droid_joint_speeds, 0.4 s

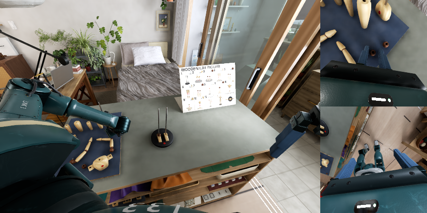R joints 95 37 -60 121 -69 115 -90, 326 -133 363, 0 0 -100, 0 -100 0, 110. L joints 80 72 -124 107 -148 78 138, 371 515 27, 18 67 -72, 97 -25 1, 28. Torso joints 490. Base. Head 31 38. Camera 103 45 570, 67 41 -62, 52 -86 0

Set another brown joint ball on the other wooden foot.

[0.00, 0.00, 0.00, 0.00, 0.00, 0.00, 0.00, 0.00, 0.03, 0.03, 0.01, 0.03, 0.01, 0.03, -0.03, 0.89, 0.000, 0.000, 0.000, 0.000, 0.00, 0.00]
